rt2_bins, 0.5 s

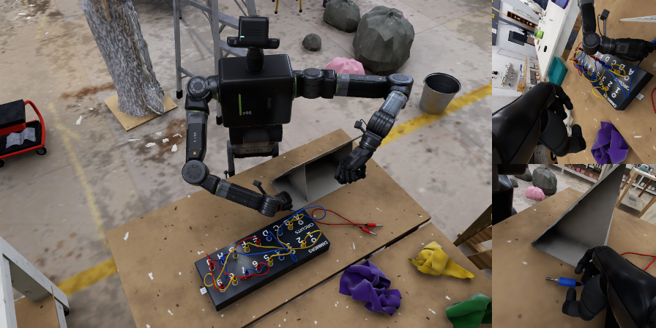R 299 65 31, -30 -17 -94, -49 87 0, 17, tips 17 25 106, 17 69 108, 7 44 74, -10 40 66, -21 39 59. L 434 299 335, 41 11 -91, -26 96 0, 17, tips 17 -24 106, 17 -69 108, 6 -43 74, -10 -40 67, -22 -39 59. Base. Camera 1167 -92 1365, -64 2 -77, 7 100 -3

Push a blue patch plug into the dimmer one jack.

0 124 133 106 128 129 167 210 128 128 128 128 128 128 128 128 128 128 128 128 128 128 128 128 128 128 128 128 128 209 128 128 128 128 128 128 128 128 128 128 128 128 128 128 128 128 128 128
